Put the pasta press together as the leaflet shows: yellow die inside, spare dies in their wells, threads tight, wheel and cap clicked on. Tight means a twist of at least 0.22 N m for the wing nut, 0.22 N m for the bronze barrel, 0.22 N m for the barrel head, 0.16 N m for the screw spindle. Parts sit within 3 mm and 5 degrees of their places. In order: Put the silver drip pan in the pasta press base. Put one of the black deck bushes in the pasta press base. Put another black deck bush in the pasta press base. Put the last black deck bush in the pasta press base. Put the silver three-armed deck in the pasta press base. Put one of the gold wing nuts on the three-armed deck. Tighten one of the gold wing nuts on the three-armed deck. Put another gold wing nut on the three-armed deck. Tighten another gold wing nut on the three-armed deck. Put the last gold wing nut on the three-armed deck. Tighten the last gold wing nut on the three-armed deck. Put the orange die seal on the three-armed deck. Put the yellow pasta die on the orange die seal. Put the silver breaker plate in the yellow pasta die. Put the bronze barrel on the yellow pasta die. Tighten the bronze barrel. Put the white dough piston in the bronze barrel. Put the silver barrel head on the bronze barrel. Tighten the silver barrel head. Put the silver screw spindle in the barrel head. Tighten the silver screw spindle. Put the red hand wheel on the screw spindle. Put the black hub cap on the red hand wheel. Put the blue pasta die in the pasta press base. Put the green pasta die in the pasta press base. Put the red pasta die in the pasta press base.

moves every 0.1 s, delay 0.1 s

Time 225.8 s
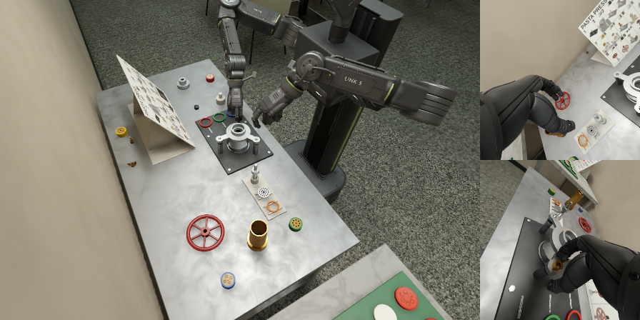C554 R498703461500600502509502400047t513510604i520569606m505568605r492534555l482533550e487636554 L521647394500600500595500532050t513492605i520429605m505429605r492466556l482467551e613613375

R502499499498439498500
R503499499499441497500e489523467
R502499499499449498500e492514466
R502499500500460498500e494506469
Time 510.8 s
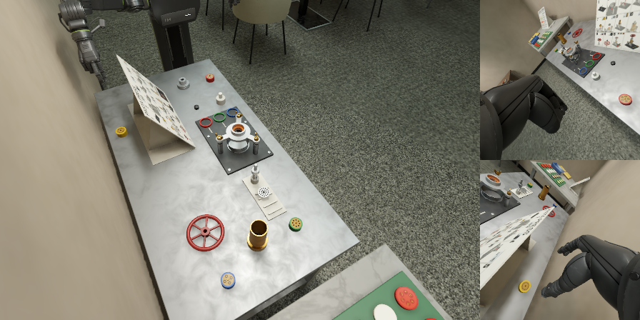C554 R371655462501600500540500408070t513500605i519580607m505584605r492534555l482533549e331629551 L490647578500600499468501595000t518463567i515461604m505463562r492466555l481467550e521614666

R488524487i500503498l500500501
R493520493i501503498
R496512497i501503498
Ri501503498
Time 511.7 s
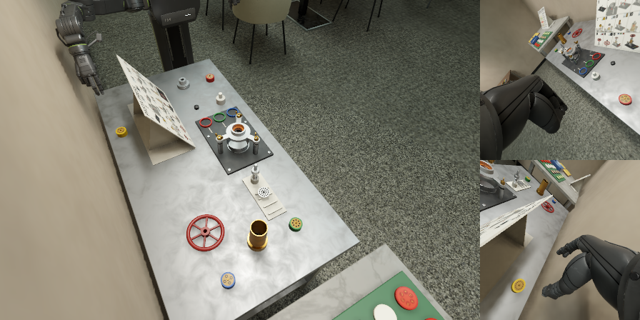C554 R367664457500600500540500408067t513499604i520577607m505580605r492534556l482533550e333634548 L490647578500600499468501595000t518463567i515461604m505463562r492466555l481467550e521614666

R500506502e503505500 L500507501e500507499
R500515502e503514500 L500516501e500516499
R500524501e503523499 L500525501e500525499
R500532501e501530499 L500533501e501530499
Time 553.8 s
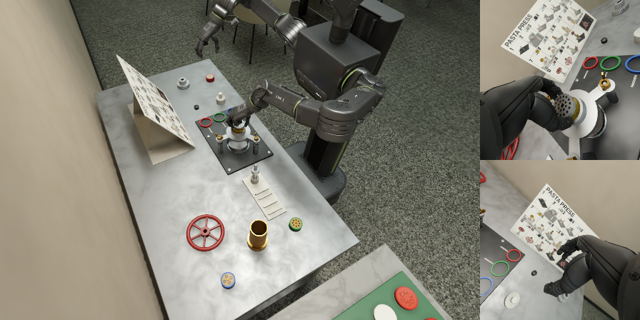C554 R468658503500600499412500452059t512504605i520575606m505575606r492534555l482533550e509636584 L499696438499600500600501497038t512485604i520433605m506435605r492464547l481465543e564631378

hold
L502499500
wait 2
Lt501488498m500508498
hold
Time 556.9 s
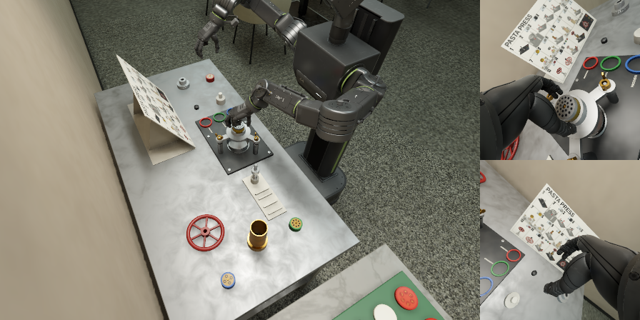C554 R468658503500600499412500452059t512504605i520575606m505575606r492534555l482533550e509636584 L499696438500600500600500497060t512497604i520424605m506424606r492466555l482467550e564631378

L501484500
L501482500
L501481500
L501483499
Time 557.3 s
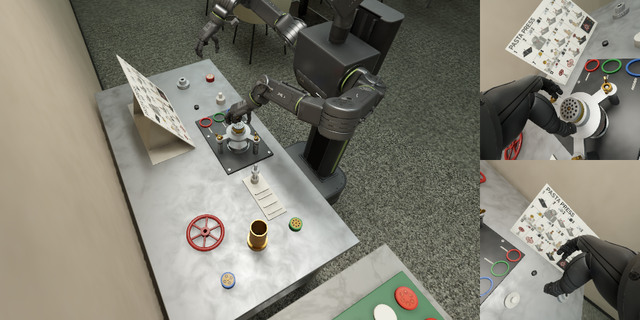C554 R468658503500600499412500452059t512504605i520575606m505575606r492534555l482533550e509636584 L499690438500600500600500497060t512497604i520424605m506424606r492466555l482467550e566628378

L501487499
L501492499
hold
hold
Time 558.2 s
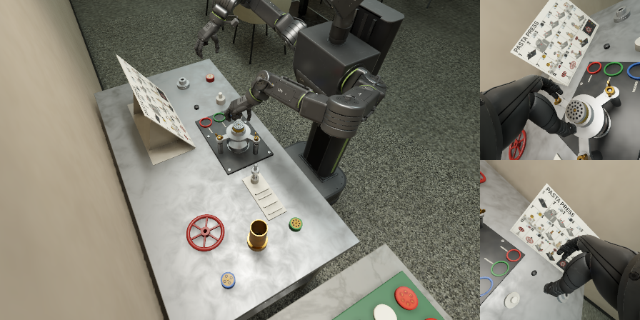C554 R468658503500600499412500452059t512504605i520575606m505575606r492534555l482533550e509636584 L499687437500600500600500498060t512497604i520424605m506424606r492466555l482467550e567626378

L513487458500493500500t500501500e533496483
L514485451500491500500
L514485447500490500500t500501500i500499500m500499500
L513487443500489500500
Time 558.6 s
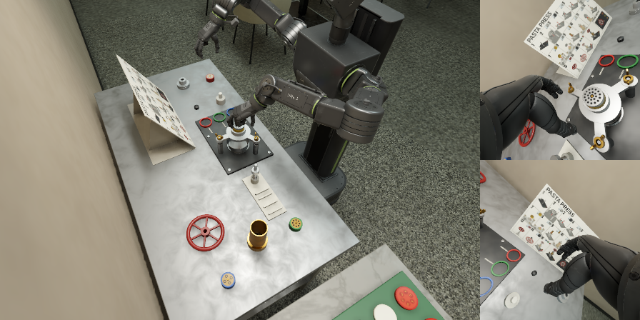C554 R468658503500600499412500452059t512504605i520575606m505575606r492534555l482533550e509636584 L502683424499600501600501506062t512498604i520424605m506424606r492466555l482467550e577626372

L513489442499489500500t500501500i500499500m500499500
L513493440499489500500e538507485
L514496439499489499500t500501500i500499500m500499500e536508487
L513500438500489499500t500501500e534510489
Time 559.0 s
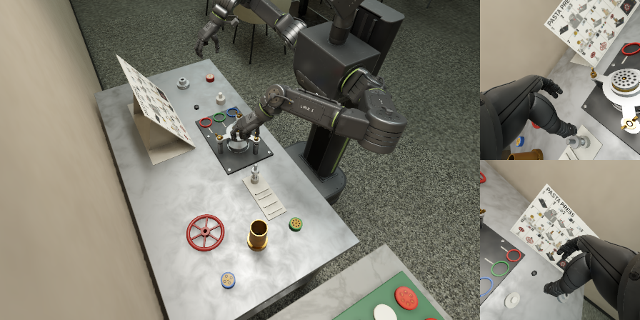C554 R468658503500600499412500452059t512504605i520575606m505575606r492534555l482533550e509636584 L506680403499600500598501519064t512499605i520422605m506423606r492466555l482467550e592628365

L512503438500488499500t500501500i500499500m500499500
L510504438499488500500
L510504439499488500500t500501500i500499500m500499500
L510503440499489500500
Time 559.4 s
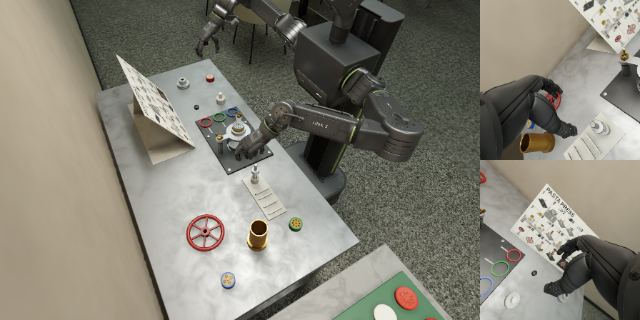C554 R468658502500600499412500452059t512504605i520575606m505575606r492534555l482533550e509636584 L509680386500600501595500530066t512500604i520422605m506422606r492466555l482467550e600631363

L511503440499489500500t500501500i500499500m500499500
L511502440499489500500e517508497
L511501439499489500500t500501500i500499500m500499500e514506498
L510501439500488500500e511504499
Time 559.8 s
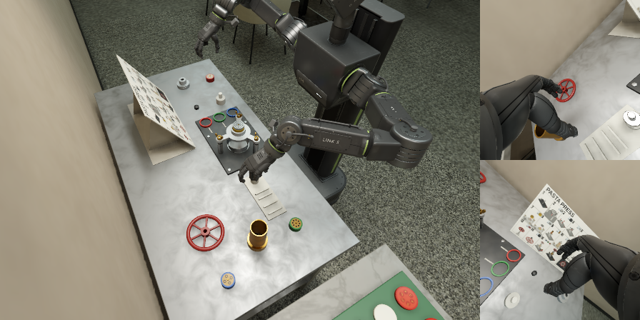C554 R468658502500600499412500452059t512504605i520575606m505575606r492534555l482533550e509636584 L511682367500600500591500541068t512501604i520421605m506421606r492466555l482467550e606636361

L510503440500488500500t500501500i500499500m500498500
L509507441499488500500
L509513444499489500500t500501500i500499500
L507519452499490500500
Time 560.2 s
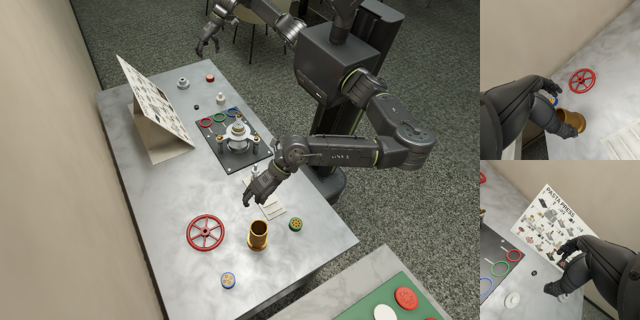C554 R468658502500600499412500452059t512504605i520575606m505575606r492534555l482533550e509636584 L514683348500600501585499553070t512502604i520420605m506419606r492466555l482467550e609637361

L506524461499491500500i500499500
L504524470499493501500
L503520478499494501500
L502512487
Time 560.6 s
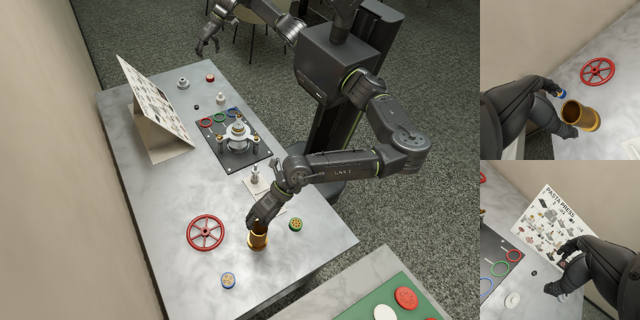C554 R468658502500600499412500452059t512504605i520575606m505575606r492534555l482533550e509636584 L515691334500600500579500561071t512502604i520419605m506419606r492466555l482467550e609641360

L501506494
hold
hold
hold
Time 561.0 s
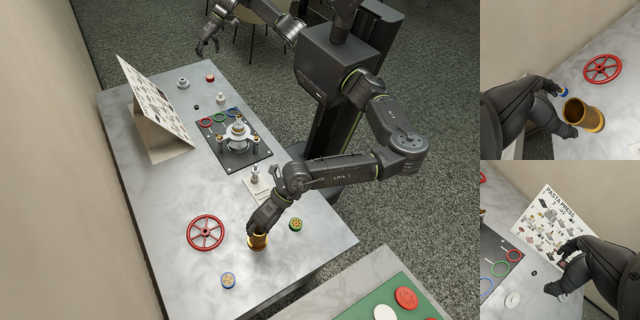C554 R468658502500600499412500452059t512504605i520575606m505575606r492534555l482533550e509636584 L515693332500600500578500562071t512502604i520419605m506419606r492466555l482467550e608642360

hold
hold
hold
L500499502
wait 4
L501503500
L500507500
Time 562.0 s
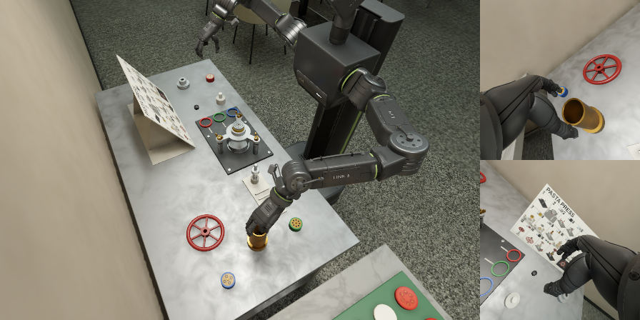C554 R468658502500600499412500452059t512504605i520575606m505575606r492534555l482533550e509636584 L515693333500600500578500562071t512502604i520419605m506419606r492466555l482467550e608642360

L500513500e496500500
L500516500
L500519500
L500521500
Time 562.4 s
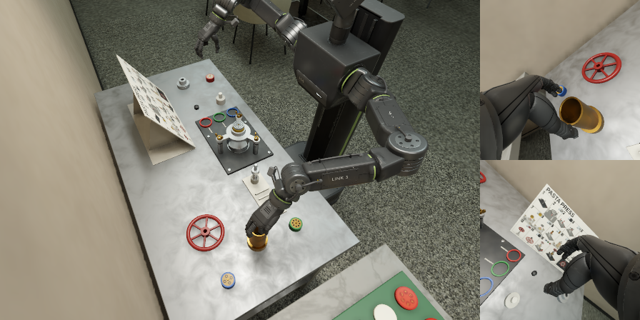C554 R468658502500600499412500452059t512504605i520575606m505575606r492534555l482533550e509636584 L515696333500600500578500562071t512502604i520419605m506419606r492466555l482467550e607642360

L501522501
L501520501
L501515501
L500511501
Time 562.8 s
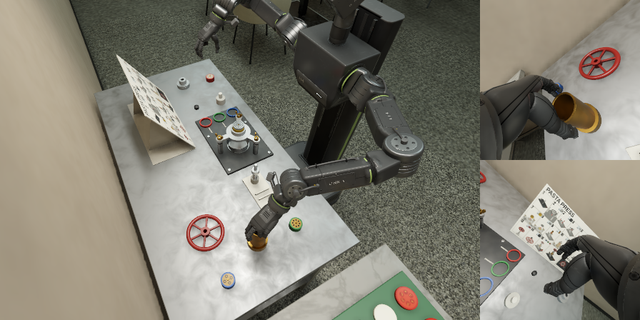C554 R468658502500600499412500452059t512504605i520575606m505575606r492534555l482533550e509636584 L515703333500600500578500562071t512502604i520419605m506419606r492466555l482467550e606644360

hold
hold
hold
hold
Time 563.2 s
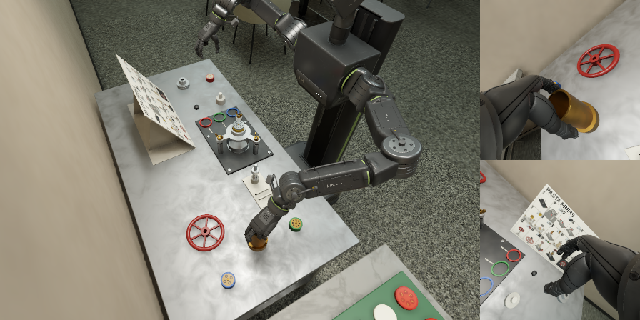C554 R468658502500600499412500452059t512504605i520575606m505575606r492534555l482533550e509636584 L515706333500600500578500562071t512502604i520419605m506419606r492466555l482467550e606645360

Lt500497500i500502500m500502500
Lt500491500i500508500m500508500
Lt500488500i500512500m500511500
Lt500488500i500511500m500512500
Lt500489500i500511500m500512500
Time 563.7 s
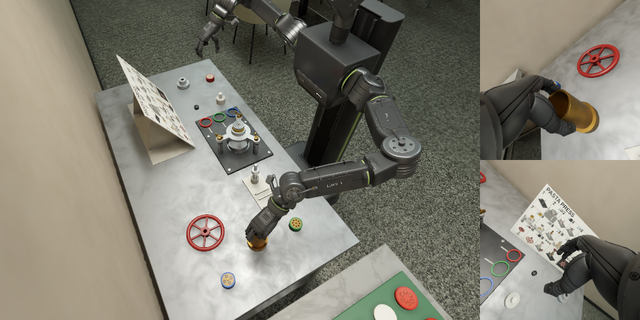C554 R468658502500600499412500452059t512504605i520575606m505575606r492534555l482533550e509636584 L515706333500600500578500562052t512493605i520429605m506429606r492466555l482467550e606645360

Lt501494500i499501500m500502499
Lt502479498i499507500m499507498r500500498l500500498
Lt503466492i498514498m499513496
Lt503464491i498516498m499516496r500500497l501500498
Lt504463490i498519497m500519495l501500498
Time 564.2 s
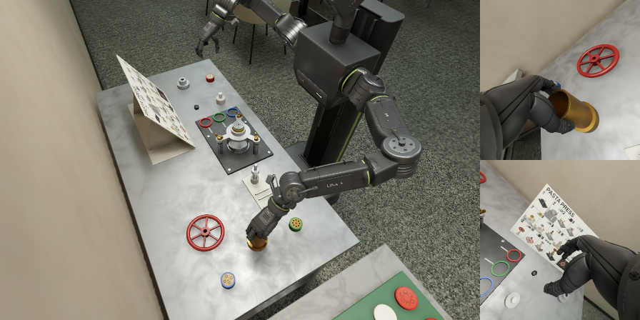C554 R468658502500600499412500452059t512504605i520575606m505575606r492534555l482533550e509636584 L515706333500600500578500562049t512491605i520430606m505430605r492466554l482467548e606645360

Li498520497r500500498
Lr500500498l500500498
Lt504463489r500500498l500500498
hold
Lr500500498l500500498
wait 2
L501497500r500499498l500499499
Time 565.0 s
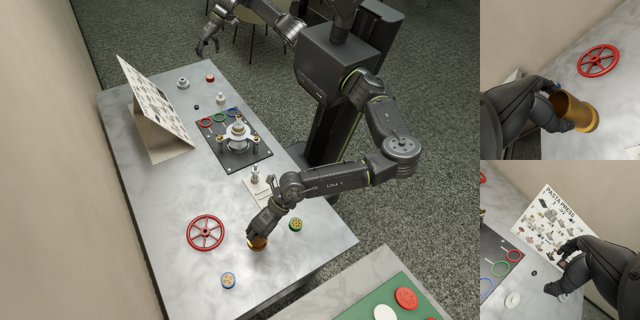C554 R468658502500600499412500452059t512504605i520575606m505575606r492534555l482533550e509635584 L515706333500600500578500562048t512491605i520430606m505430605r492466549l482467544e606645360

L501494500
L501490500
L501486500
L501482501
L501481502
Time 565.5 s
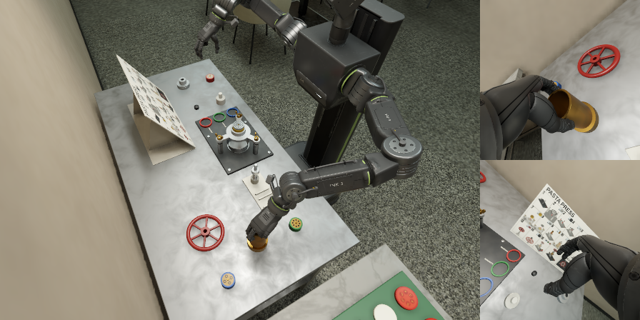C554 R468658502500600499412500452059t512504605i520575606m505575606r492534555l482533550e509636584 L515704332500600500578500562048t513491605i520430606m505430605r492465548l482466543e607644360

L501479501t503464489r499499499l500499499
L500481500
L500484500
L500488501
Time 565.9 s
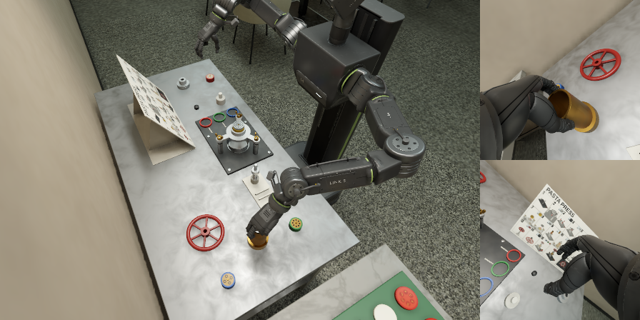C554 R468658502500600499412500452059t512504605i520575606m505575606r492534555l482533550e509636584 L515699332500600500578500562048t512491605i520430606m505430605r491465547l482465543e607643360

L501491501
hold
hold
hold
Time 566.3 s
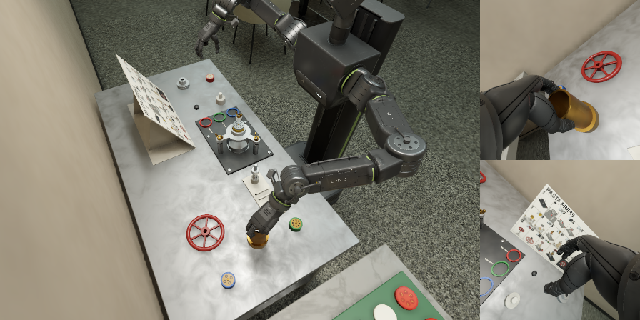C554 R468658502500600499412500452059t512504605i520575606m505575606r492534555l482533550e509636584 L515697332500600500578500562048t512491605i520430606m505430605r491465547l482465543e607643360

hold
L501489504t503461487i498521496m499520494r500499500
L500481505t503459487i498522496m499521494
L500470508500499500500t503459486e499489502
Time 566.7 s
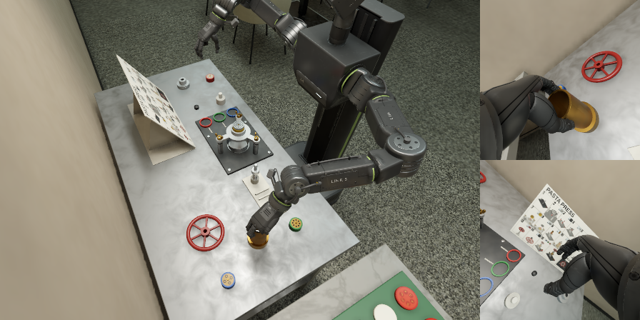C554 R468658502500600499412500452059t512504605i520575606m505575606r492534555l482533550e509636584 L515697332500600500578500562048t512491604i520430606m505430605r491464547l482465543e607643360

L499462509e498486503
L499456511500498500500e498483503
L498452513500498500500t503460487e497483503
L497452519500497500500e496482504
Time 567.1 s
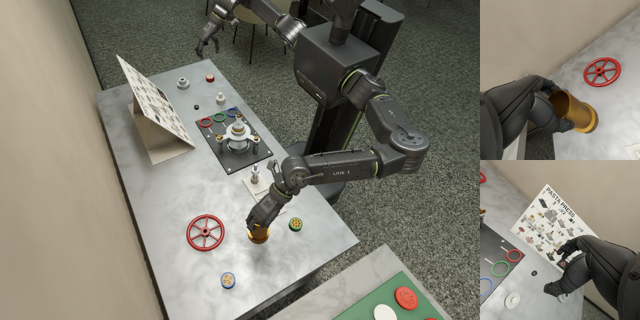C554 R468658502500600499412500452059t512504605i520575606m505575606r492534555l482533550e509636584 L515688334500600500578500563048t512490605i520430606m504430605r491464547l482465543e608639360

L496456526500496500500e493482504
L494464534499494500500e491483505
L492472540499493500500t504461488i498521496m501520495e488483505
L491480545500492500500e485484506
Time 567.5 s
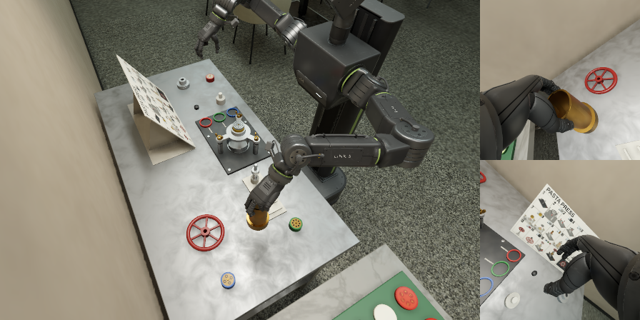C554 R468658502500600499412500452059t512504605i520575606m505575606r492534555l482533550e509636584 L513673342499600500574501567048t511490604i520430606m504430605r491464547l482465543e606633362

L490486547500492500500e483483506
L491489548500491500500e481478509
L491490549500491500500e479474512
L492490549500491500500e478469516
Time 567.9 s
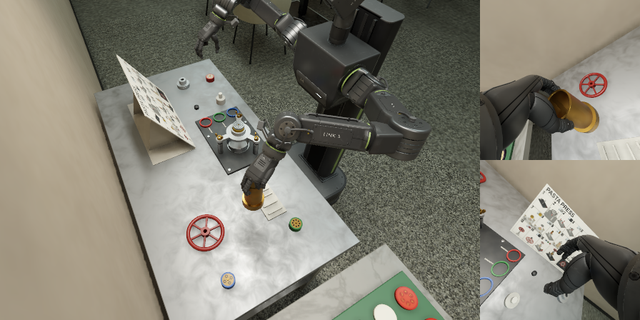C554 R468658502500600499412500452059t512504605i520575606m505575606r492534555l482533550e509635584 L510670355499600499569501573048t511490604i520430606m506430606r491464547l482465543e602629363

L492490550500492500500e476464520
L492490549500492500500e475463524
L492491549500491500500t505460487i498522496m499521494e473462527
L491492549500491500500e471462532
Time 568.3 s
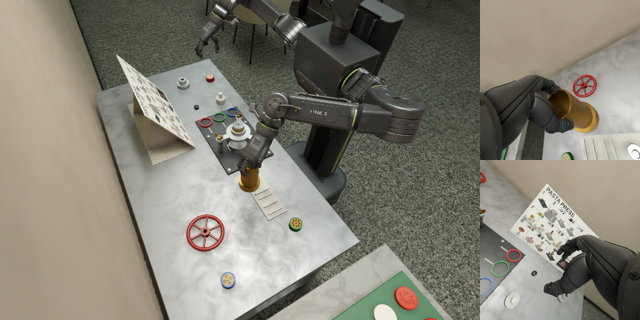C554 R468658502500600499412500452059t512504605i520575606m505575606r492534555l482533550e509636584 L507668371499600499562501579048t511490604i520430606m506430606r491464547l482465543e596618369

L491492549500490500500t505459486e470463535
L491492549500490500500e469464540
L492492549500489500500e469468541
L493494549500488500500e470469546
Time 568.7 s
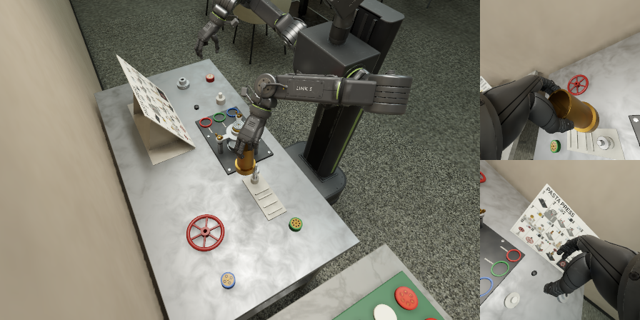C554 R468658502500600499412500452059t512504605i520575606m505575606r492534555l482533550e509636584 L504666386500600499553501585048t511490604i521430606m505430606r491464547l482465543e587607379

L494495549500488500500e470473547
L494496550501487500500e471475553
L493495551501487500500e472480552
L494495550501486500500e473486548
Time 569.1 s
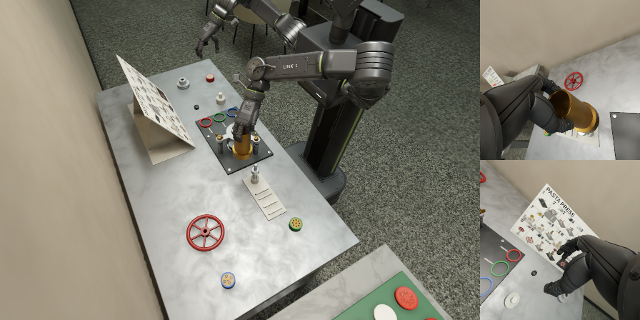C554 R468658502500600499412500452059t512504605i520575606m505575606r492534555l482533550e509636584 L502666401500600499541501591048t511490604i521430606m505430606r491464547l482465543e578597394

L495495550500487500500e474492543
L497496549500487500500e476495543
L497496549500487500500e478495549
L496497549500487500500t506459486e479497549
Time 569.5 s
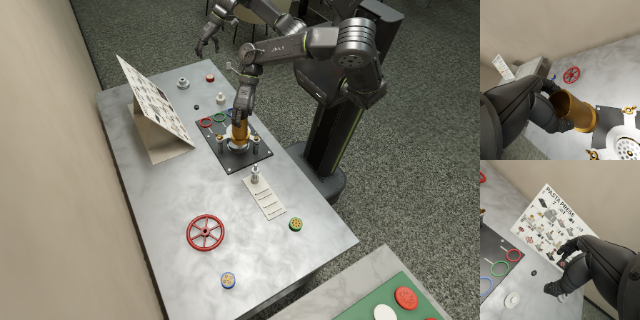C554 R468658503500600499412500452059t512504605i520575606m505575606r492534555l482533550e509636584 L500665417500600499527501596048t511490604i521430606m505430606r491464547l482465543e570593409

L495498548500487501500e480500550
L495500544500488501500e483502547
L497503537500490501500e486503544
L498506525500493500500
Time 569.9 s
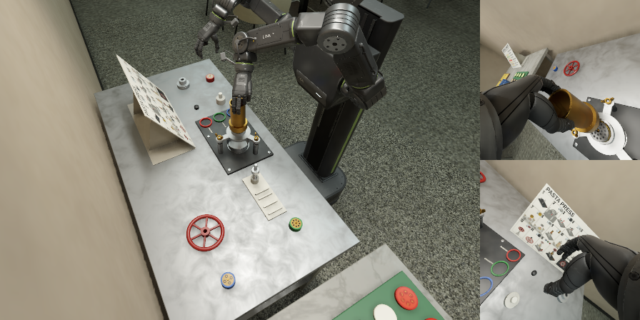C554 R468658503500600499412500452059t512504605i520575606m505575606r492534555l482533550e509636584 L498665433500600499513501599048t513490605i521430606m505431606r491464547l482465543e564593425

L500509514
L501507505
hold
hold
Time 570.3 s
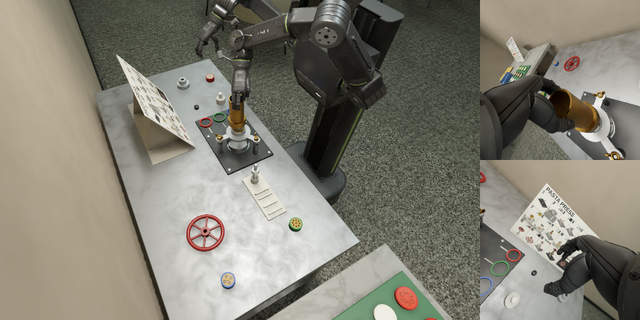C554 R468658503500600499412500452059t512504605i520575606m505575606r492534555l482533550e509635584 L497668439500600499507501600048t513490605i521430606m505431606r491464547l482465543e561594432

hold
hold
hold
hold
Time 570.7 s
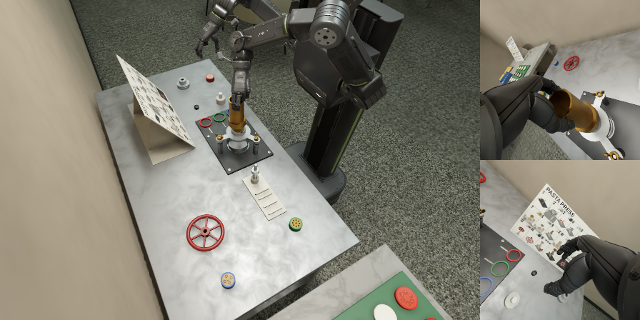C554 R468658503500600499412500452059t512504605i520575606m505575606r492534555l482533550e509635584 L497669439500600499507501600048t513490605i521430606m505431606r491464547l482465543e561594433

L503497499i497523496
L503497499
hold
hold
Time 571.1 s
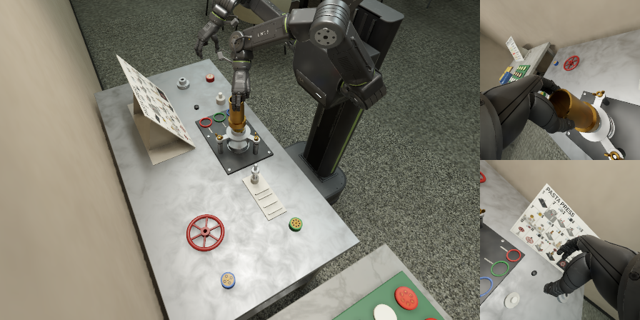C554 R468658503500600499412500452059t512504605i520575606m505575606r492534555l482533550e509635584 L497669439500600499507501600048t513490605i521430606m505431606r491464547l482465543e561594432

hold
hold
L503499500e497502496
L504501500e497503495
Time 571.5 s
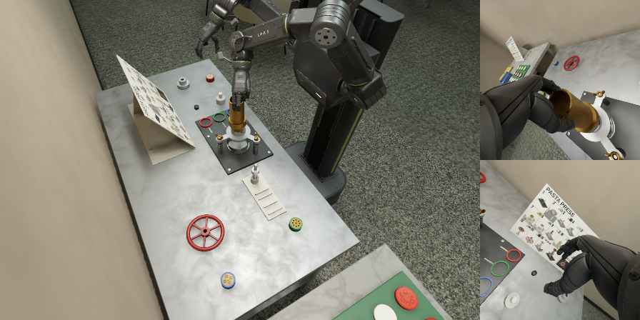C554 R468658503500600499412500452059t512504605i520575606m505575606r492534555l482533550e509635584 L497669439500600499507501600048t513490605i520430606m505431606r491464547l482465543e561594432

L504502500e496504494
L503503500
L503504500
L502505500
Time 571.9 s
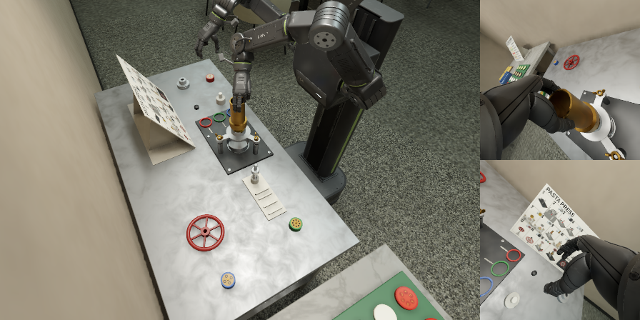C554 R468658503500600499412500452059t512504605i520575606m505575606r492534555l482533550e509635584 L498671439500600499507501600048t513490605i520430606m505431606r491464547l482465543e561595431

L502505500t503459486i497523495e495505496
L502504500e495505495
L502503500
L502503500
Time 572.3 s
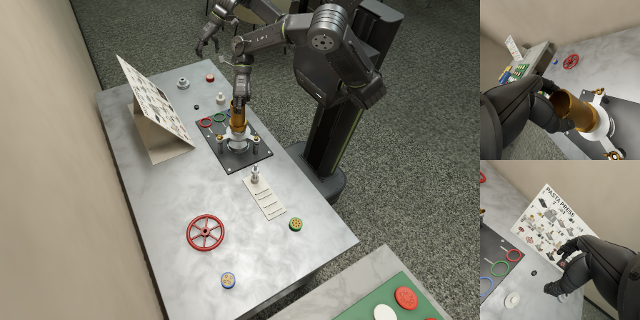C554 R468658503500600499412500452059t512504605i520575606m505575606r492534555l482533550e509636584 L498673439500600499507501600048t513490605i520430605m505431606r491464547l482465543e559596430

L502503500
L502502500
L503501499
L503501499e497503495
